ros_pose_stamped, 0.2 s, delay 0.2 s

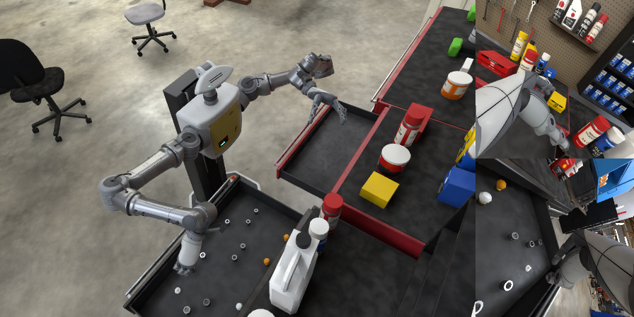R 413 -622 167, -40 -24 -89, 48 -88 3, 10, tips 15 32 134, 16 69 135, 7 47 80, -11 44 71. L 583 84 401, 48 -79 -39, -86 -51 -3, 104, tips 9 10 133, 25 -112 135, 6 -113 135, -11 -113 131. Camera 882 -773 1250, -43 47 -77, 80 60 -8
right_pose: {position: {x: 0.4134, y: -0.6220, z: 0.1674}, orientation: {x: 0.941, y: 0.238, z: -0.228, w: 0.072}}
right_gripper: {position: 0.0103}
right_thumb: {thumb_x: 0.0154, thumb_y: 0.0316, thumb_z: 0.1344}
right_index: {index_x: 0.0164, index_y: 0.0690, index_z: 0.1352}
right_middle: {middle_x: 0.0068, middle_y: 0.0472, middle_z: 0.0803}
right_ring: {ring_x: -0.0105, ring_y: 0.0435, ring_z: 0.0710}
left_pose: {position: {x: 0.5834, y: 0.0842, z: 0.4014}, orientation: {x: 0.721, y: -0.420, z: 0.484, w: 0.263}}
left_gripper: {position: 0.1037}
left_thumb: {thumb_x: 0.0088, thumb_y: 0.0099, thumb_z: 0.1331}
left_index: {index_x: 0.0249, index_y: -0.1125, index_z: 0.1348}
left_middle: {middle_x: 0.0065, middle_y: -0.1125, middle_z: 0.1353}
left_ring: {ring_x: -0.0114, ring_y: -0.1133, ring_z: 0.1313}

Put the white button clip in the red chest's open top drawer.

right_pose: {position: {x: 0.4209, y: -0.6472, z: 0.1101}, orientation: {x: 0.922, y: 0.247, z: -0.288, w: 0.080}}
right_gripper: {position: 0.0104}
right_thumb: {thumb_x: 0.0151, thumb_y: 0.0311, thumb_z: 0.1346}
right_index: {index_x: 0.0162, index_y: 0.0695, index_z: 0.1356}
right_middle: {middle_x: 0.0067, middle_y: 0.0477, middle_z: 0.0802}
right_ring: {ring_x: -0.0113, ring_y: 0.0435, ring_z: 0.0711}
left_pose: {position: {x: 0.5833, y: 0.0845, z: 0.4014}, orientation: {x: 0.720, y: -0.420, z: 0.485, w: 0.263}}
